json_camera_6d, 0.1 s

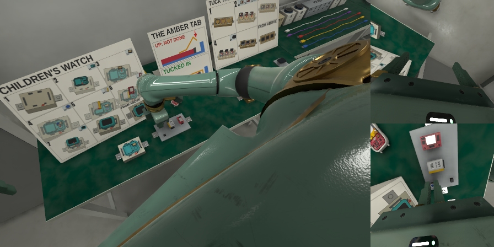R -103 0 704, 0 52 85, 48 75 -46, 9. L -418 178 349, 0 52 85, -70 61 -37, 110. Base. Camera 628, 0 -52 -86
{"right": {"position": [-0.103, 0.000, 0.704], "rotation": [0.879, -0.407, 0.249, 0.477, 0.751, -0.457], "gripper": 0.009}, "left": {"position": [-0.418, 0.178, 0.349], "rotation": [0.718, 0.595, -0.361, -0.696, 0.614, -0.373], "gripper": 0.110}, "base": [0.000, 0.000, 0.000]}

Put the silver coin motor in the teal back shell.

{"right": {"position": [-0.103, -0.002, 0.702], "rotation": [0.879, -0.407, 0.249, 0.477, 0.750, -0.457], "gripper": 0.006}, "left": {"position": [-0.417, 0.178, 0.349], "rotation": [0.718, 0.595, -0.361, -0.696, 0.614, -0.373], "gripper": 0.110}, "base": [0.000, 0.000, 0.000]}
